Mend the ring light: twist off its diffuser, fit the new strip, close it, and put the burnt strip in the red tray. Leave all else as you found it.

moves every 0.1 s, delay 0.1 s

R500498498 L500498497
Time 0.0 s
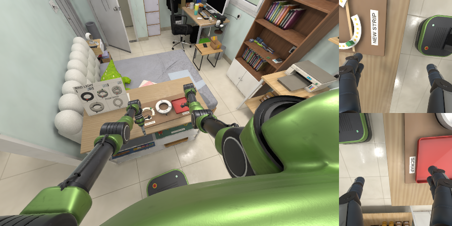C559 R542720387500600500466500594126t500425646i512574647m488574647e542636321 L444726353500600500534500406126t500575645i512426647m488426647e440622296

Lt500502499i500498499m500498499
Lt500510495i500490495m500490495
R499499498 Lt500520488i500480489m500480489
L499498496t500524484i500476485m500476485e499503497
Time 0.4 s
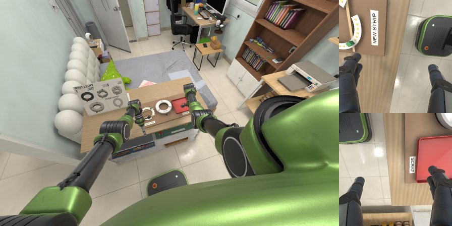C559 R542720387500600500466500594126t500425646i512574647m488574647e542636321 L444726353500600500534500406126t500581643i512421644m488421644e440621298

Lt500519486i500480486m500480486e499504497
hold
hold
hold
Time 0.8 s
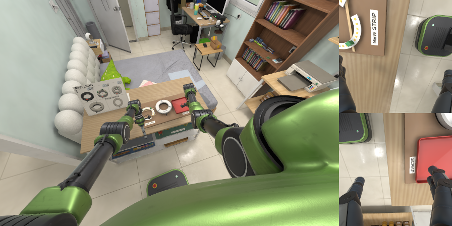C558 R542720387500600500466500594126t500425646i512574647m488574647e542636321 L444725353500600500534500406126t500602628i512399630m488399630e440622297

hold
Rt500498499i500503499m500503499
Rt500490495i500510495m500510495
Rt500480488i500520488m500520488
Rt500476483i500524484m500524484
Rt500481486i500520486m500520486
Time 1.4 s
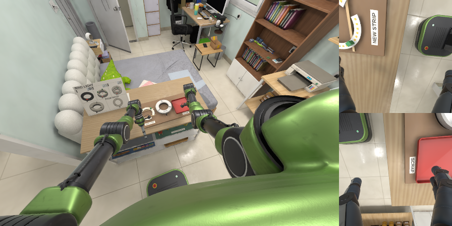C559 R542720387500600500466500594126t500416641i512582643m488582643e542636321 L444725353500600500534500406126t500603627i512398629m488398629e440622297

Rt500489491
hold
hold
R499499499501501499500t500501500i500499500m500499500 L499497497501499500500t500499500i500501500m500501500
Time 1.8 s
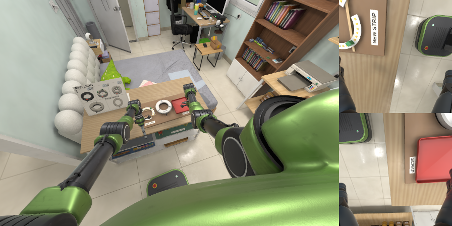C559 R542720387500600500466500594126t500397627i512602629m488602629e542636321 L444725353500600500534500406126t500603627i512398629m488398629e440622297

R497499504505504497500t500510507i500490506m500490506 L495496500502494503500t500490506i500511506m500511506
R494499510510509494500t500513509i500487508m500487508 L489494504505487507500t500487508i500513508m500513508
R488498519517517490500t500513509i500487508m500487508 L480493508508477512500t500488509i500513509m500513509
R483496525524524487500t500511508i500488508m500488508 L474492510510468515500t500498501i500502501m500502501
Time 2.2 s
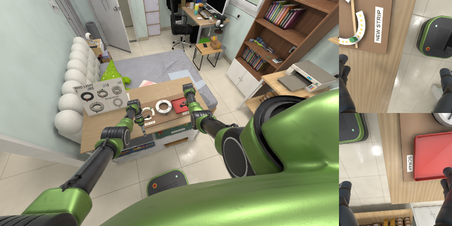C559 R541720389504600506471496596126t500407634i512592635m488592635e541636320 L442725354496600502541504409126t500593633i512408635m488408635e440626293

R478492527528530486500t500512508i500488508m500488508 L471492509512460516500t500488507i500510505m500510505
R476489526530534487500t500512507i500489507m500489507 L470491506513456515500t500495504i500505503m500505503
R473486521531537491500t500512506i500489506m500489506 L472491500513453513500t500488506i500510505m500510505
R471484516531539494500t500511504i500489504m500489504 L475490495512451511500t500501500i500499501m500499501
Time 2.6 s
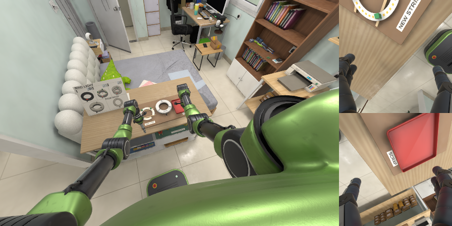C558 R536718398524593529499470595126t500421643i512579644m488579644e537639317 L433722358477597509572523435126t500585639i512416640m488416640e439636283

R469483508529541498500t500510502i500489502m500489502 L479489490511450508500t500494503i500503502m500503502
R467483502528543501500t500513501i500488501m500488501 L483488486511450505500t500485506i500510504m500510504
R465484495525544505500t500511500i500488500m500488500 L488486482511450501500t500503499i500499500m500499500
R462484490524544508500t500510500i500489500m500489500 L493485478511449498500
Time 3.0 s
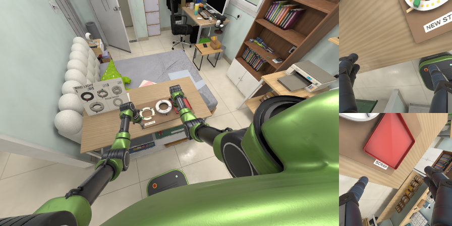C558 R527713402544580541536442573111t500436646i512564647m488564647e533642311 L426719355464593504592536484126t500574644i512422643m488422643e438644273

R459486484521544511500t500510499i500489499m500489499 L498482475511450494500
R455488479519544514500t500510500i500489500m500489500 L503480474511450491500
R452490474516544518500t500510499i500488500m500488500 L508479473510451488500
R448492470514544521500t500511500i500488500m500488500 L513477473510452485500
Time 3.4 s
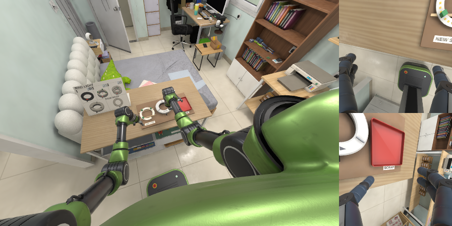C558 R514709398554576536569436533086t500448646i512551647m488551647e529645305 L425714348470595497588529538126t500585640i512416641m488416641e438651259

R445493467511543524500t500511500i500488500m500488500 L517473473510455483500
R442493465508542526500t500512500i500488500m500488500 L518469475509458482500
R440493464505539527500t500503500i500497500m500497500 L517471479508466483500
R439493463502537528500t500515497i500489498m500489498 L514476485506475486500
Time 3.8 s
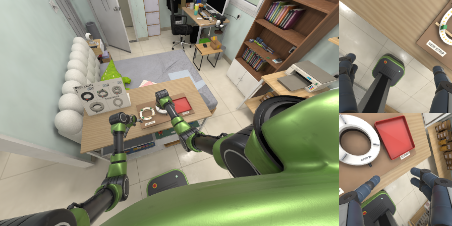C558 R497707389547586522588454489059t500461646i512537647m488537647e527648298 L430705341490599497562509578126t500585640i512416641m488416641e439655245

R439492464500534529500t500502500i500499500m500499500 L509484491
R439490464498532529500t500514498i500489499m500489499
R441488466496529528500t500498501i500501501m500501501
R445488468495525526500 L501499499500499499500
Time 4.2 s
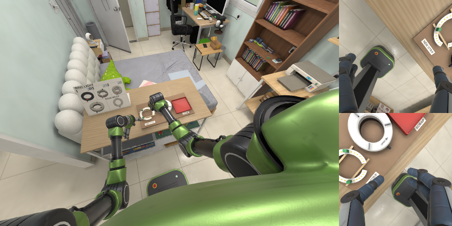C558 R477704378525596509587482455043t500470645i512530646m488530646e526650293 L433701338500600500549500587126t500585640i512416641m488416641e440657238

R456488474495520522500 L501499499
R468490480496514517500
R481494487497508510500
hold
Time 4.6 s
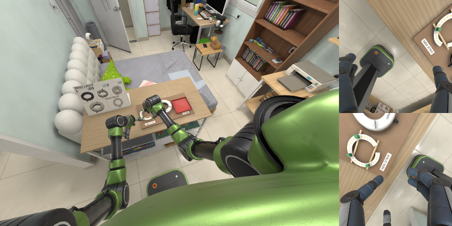C558 R463701370503600501578498438049t500466645i512533647m488533647e526651289 L433701338500600500549500587126t500585640i512416641m488416641e440657238

hold
hold
hold
hold
hold
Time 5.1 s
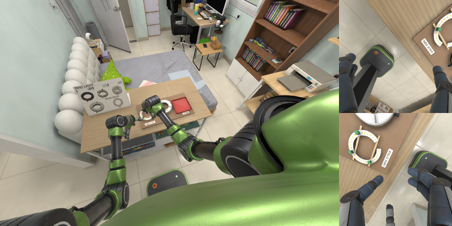C558 R461701369501600500577500436050t500466645i512533647m488533647e526652288 L433701338500600500549500587126t500585640i512416641m488416641e440657238

hold
R501498498 L501499498
hold
L501499498
hold
R501499499
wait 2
B502499500
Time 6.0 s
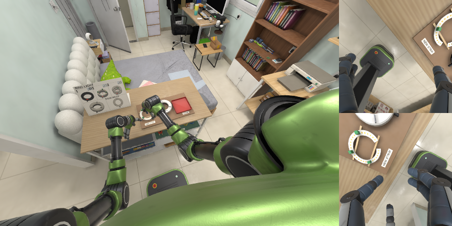C558 R461701369501600500577500436050t500466645i512533647m488533647e526652288 L434700338500600500549500587126t500585640i512416641m488416641e440657238

B509496499
B519492498
B528488498
B536484497
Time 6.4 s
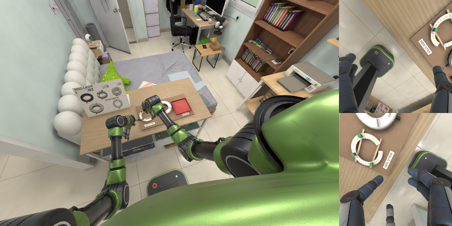C558 R461700370501600501577500436050t500466645i512533647m488533647e526652290 L434700339501600501549499587126t500585640i512416641m488416641e440657239

B544481497
B549479496
B552477496
L501499498 B552477495
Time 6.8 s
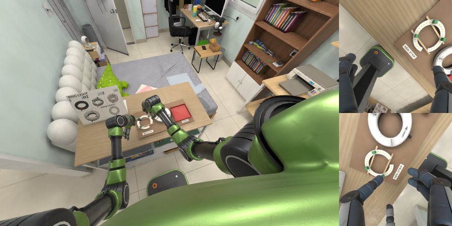C558 R461701369501600500577500436050t500466645i512533647m488533647e526652285 L433701338501600500549500587126t500585640i512416641m488416641e440657235

B551478496
B548479496
B544481497
B538484497
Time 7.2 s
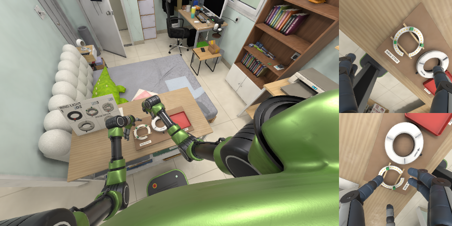C559 R461701368501600500577500436050t500466645i512533647m488533647e526652285 L434700337500600500549500587126t500585640i512416641m488416641e440657234

B530487497
B520491498
B510495499
hold
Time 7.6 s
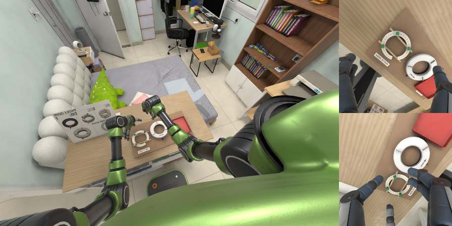C559 R461701367500600500577499436050t500466645i512533647m488533647e526652285 L434701336500600500549500587126t500585640i512416641m488416641e440657234

hold
hold
hold
hold
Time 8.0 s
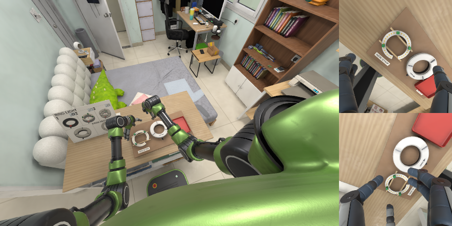C558 R461700369501600500577500436050t500466645i512533647m488533647e526652289 L434700338500600500549499587126t500585640i512416641m488416641e440657239

hold
hold
hold
hold
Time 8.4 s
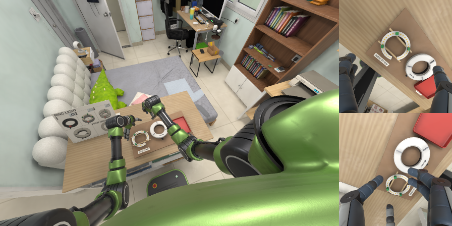C559 R461701368501600500577500436050t500466645i512533647m488533647e526652287 L434701337500600500549500587126t500585640i512416641m488416641e440657237

hold
hold
hold
hold
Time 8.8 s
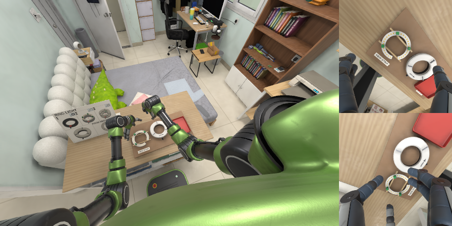C558 R461701369501600500577500436050t500466645i512533647m488533647e526652288 L434700338500600500549500587126t500585640i512416641m488416641e440657238

hold
R501501499 L501501499
R501507498e499507501 L501507498e500508501
R501515498e499516501 L501516498e500516501
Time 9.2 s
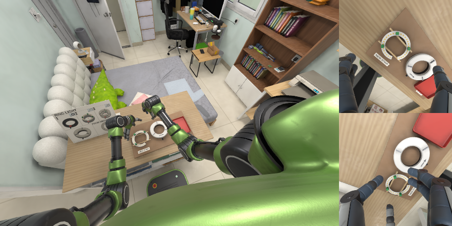C558 R461701369501600500577500436050t500466645i512533647m488533647e526652288 L434701338500600500549500587126t500585640i512416641m488416641e440657238

R500525499e499524501 L500525499e500524501
R500532500e499527501 L500532500e500528501
R500534500e499528501 L500533500e500529501
R501531499e500529501 L501531499e500529501
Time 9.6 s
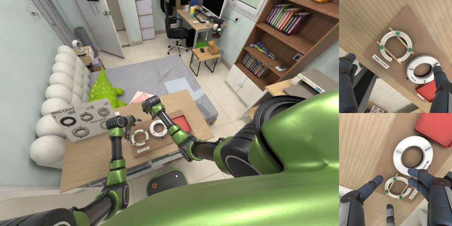C558 R461702369501600500577500436050t500466645i512533647m488533647e526651288 L434702338500600500549500587126t500585640i512416641m488416641e440656238

R501529499e500529501 L501530499e500529501
R501527499e500529501 L501528499e500529501
R500528499e499529501 L500528499e500529501
R500528499e499529501 L500528499e500529502
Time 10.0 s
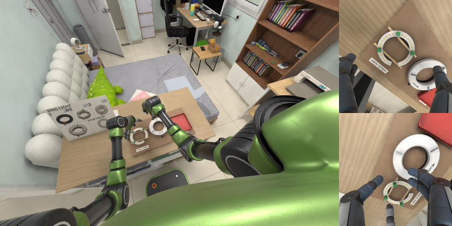C558 R461702369501600500577500436050t500466645i512533647m488533647e526651288 L434702338500600500549500587126t500585640i512416641m488416641e440656238

R500527499e499529501 L500527499e500529502
R500523499e499529501 L500523499e500529502
R501515499e499522501 L501515499e500522502
hold
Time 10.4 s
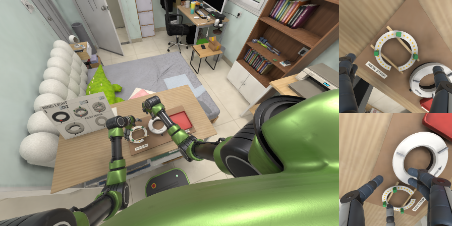C558 R461701369501600500577500436050t500466645i512533647m488533647e526651288 L434701338500600500549500587126t500585640i512416641m488416641e440656238

hold
hold
hold
L502509500
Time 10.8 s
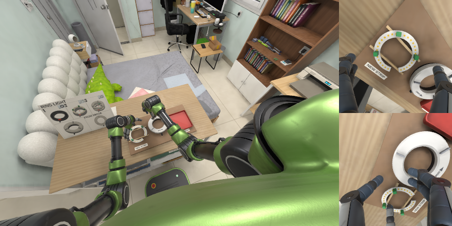C558 R461700369501600500577500436050t500466645i512533647m488533647e526652288 L434700338500600500549500587126t500585640i512416641m488416641e440657238

L504518500
L506529500
L506536500
L504535500
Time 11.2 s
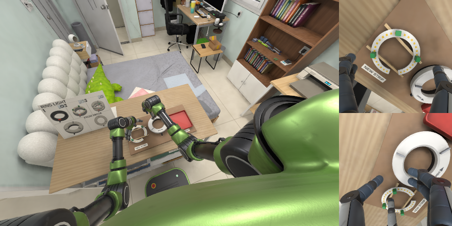C558 R461700369501600500577500436050t500466645i512533647m488533647e526652288 L435706338501600500549500587126t500585640i512416641m488416641e440657237

L502531499
L501523499
L500516499
hold
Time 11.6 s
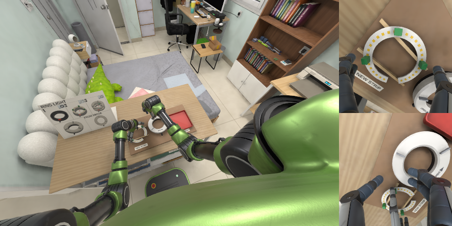C558 R461700369501600500577500436050t500466645i512533647m488533647e526652288 L435716338500600500549500587126t500585640i512416641m488416641e440657237

hold
hold
L501500499
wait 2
R503508499 Lt500490506i500511506m500511506
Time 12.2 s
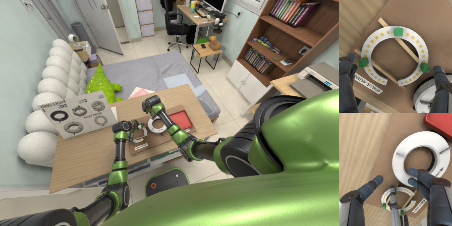C558 R461700369501600500577500436050t500466645i512533647m488533647e526652288 L435717338500600500549500587126t500585640i512416641m488416641e440657237

R505517499500501500500 Lt500486506i500514506m500514506
R507528498 Lt500487505i500513505m500513505
R507534498 Lt500497501i500502501m500503501
R505534498 Lt500494503i500503502m500504502
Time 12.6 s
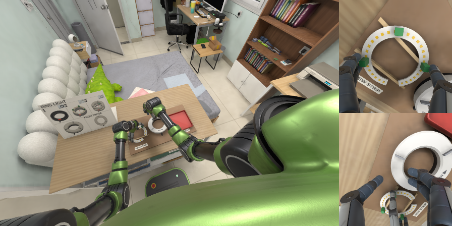C558 R462706369501600500577499436050t500466645i512533647m488533647e527652288 L435717338500600500549500587126t500578643i512425645m488424645e440657237

R503530499 Lt500491504i500505502m500506502
R501522499 Lm500507503
R501515499 Li500506502
hold
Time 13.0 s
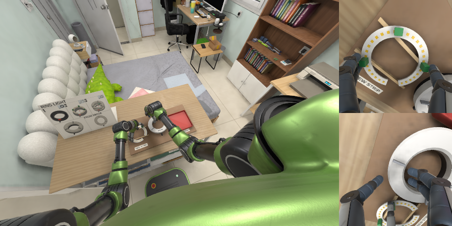C558 R463715368501600500577499436050t500466645i512533647m488533647e527652287 L435717338500600500549500587126t500577644i512424645m488424645e440657237

L500498499
L500491499
R500500499 L500482498
L502471493
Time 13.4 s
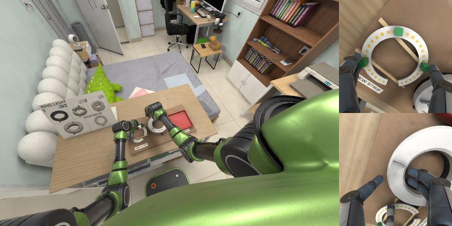C558 R463717368501600500577500436050t500466645i512533647m488533647e527652287 L435716338500600500549500587126t500577644i512424645m488423645e440657237

L504464484
L508465469
L512470455
L515475444
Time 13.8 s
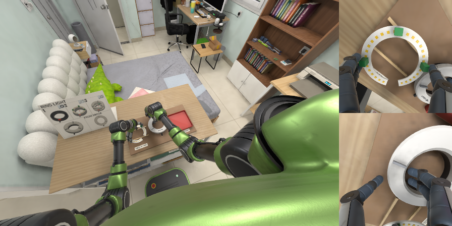C558 R463717368501600500577500436050t500466645i512533647m488533647e527652287 L437706332500600501549499587126t500577644i512424645m488424645e441657233

L516478439
L516480437
L516480437
L516481440499501500500
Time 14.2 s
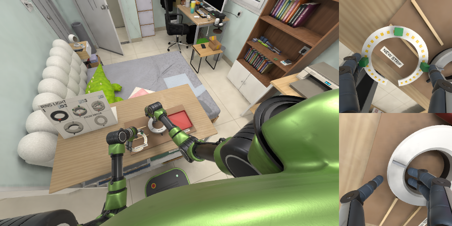C558 R463717368501600500577500436050t500466645i512533647m488533647e527652288 L441699314500600501549499587126t500577644i512424645m488424645e444658216

L515483445
L512486455
L509490467
L505494480
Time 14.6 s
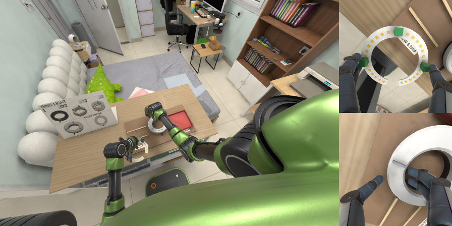C558 R463717369501600500577500436050t500466645i512533647m488533647e527652288 L445694298500600500549500587126t500577644i512424645m488423645e445655199

hold
hold
hold
hold
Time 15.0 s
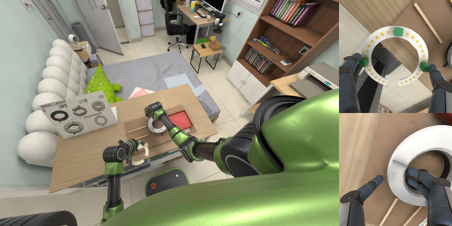C558 R463717369501600500577500436050t500466645i512533647m488533647e527652288 L446693294500600500549500587126t500577644i512424645m488424645e445653195

Rt500505500i500495500m500495500
L501499499
Rt500505500i500495500m500495500
Rt500505500i500495500m500495500
Rt500505500i500495500m500495500
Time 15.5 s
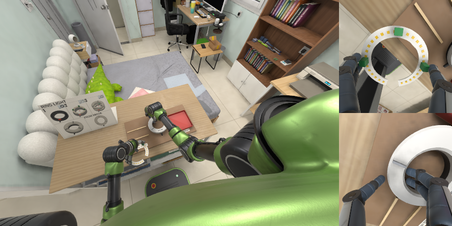C558 R463717369501600500577500436041t500470646i512529647m488529647e527652288 L446693294500600500549500587126t500577644i512424645m488424645e445653195

Rt500505500i500495500m500495500
Rt500505500i500499500m500500499
Rt500505500m500501500
Rt500501500i500498500m500498500
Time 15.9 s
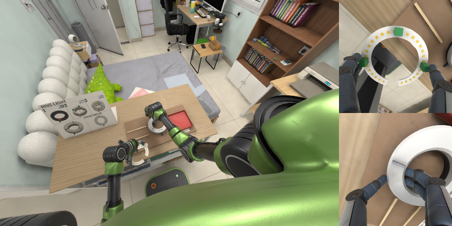C558 R463717369501600500577500436032t500477646i512526647m488527647e527652288 L446693294500600500549500587126t500577644i512424645m488424645e445653195

Rt500512496i500488497m500488497
Rt500523490i500478493m500477493
Rt500531483i500472489m500472489
hold
Rt500530484i500472489m500472489
R500501499
R501505499t500530485
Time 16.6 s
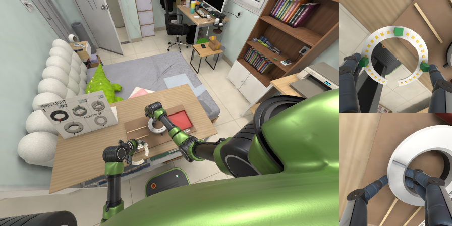C558 R463717369501600500577499436028t500479644i512524647m488524646e527652288 L446693294500600500549500587126t500577644i512424645m488424645e445653195

R499507498500497501500
R498507495500492501500
R495507491500483501500
R493506486500474500500
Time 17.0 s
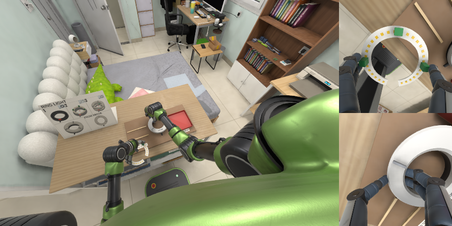C558 R463717369500600500579500439028t500479644i512524646m488524646e526652289 L446693295500600500549500587126t500577644i512424645m488424645e445653195

R492506481500466500500
R492506478500462500500
R494506477500460501500
R496506476499460501500
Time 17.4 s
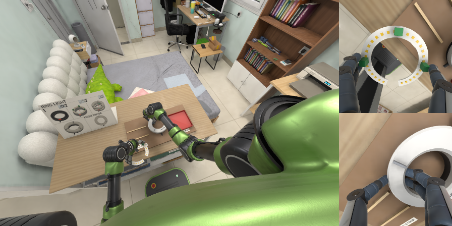C558 R460717364501600501595499468027t500479644i512524646m488524646e527652289 L446693295500600500549500587126t500577644i512424645m488424645e445653195

R499506476499460501500
R501506476499460501500
R504506476499459501500
R506506477499459500500
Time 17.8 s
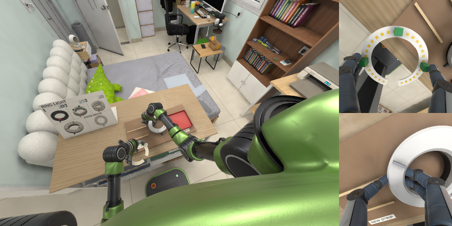C558 R459717357501600501600499510027t500479644i512524646m488524646e527652289 L446693295500600500549500587126t500577644i512424645m488424645e445653195

R509506477499459500500
R511506478499460500500
R513506480499460500500
R515506481499460500500
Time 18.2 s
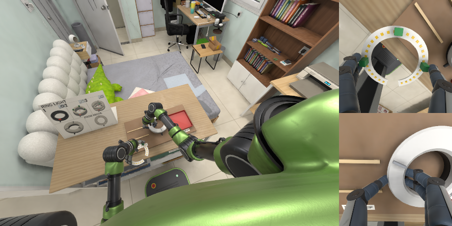C558 R461717350501600501587499550027t500479644i512524646m488524646e527652289 L446693295500600500549500587126t500577644i512424645m488424645e445653195

R516506484498462500500
R515506487498466500500
R513501490498474500500
R509492494
